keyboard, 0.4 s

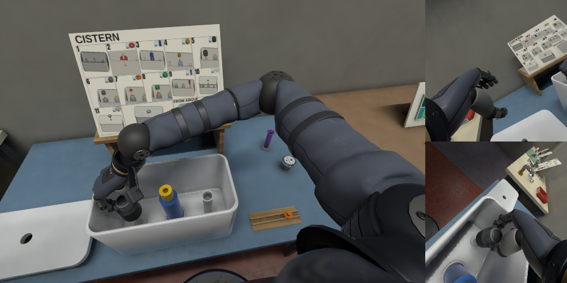R -235 490 210, 5 100 2, -96 6 -27, 29, tips 11 26 124, 25 69 126, 7 71 127, -9 41 58, -21 40 52. L -509 304 97, 12 81 58, 8 57 -81, 65, tips 15 -6 124, 21 -86 126, 4 -87 126, -13 -87 122, -27 -87 110. Base. Head -26 49. Camera 669, 0 76 65, 100 0 0

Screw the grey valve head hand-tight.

R> w1 e41 x15 thumb 2 0 0 index 0 -1 0 ring -1 1 -1 little 0 1 -1
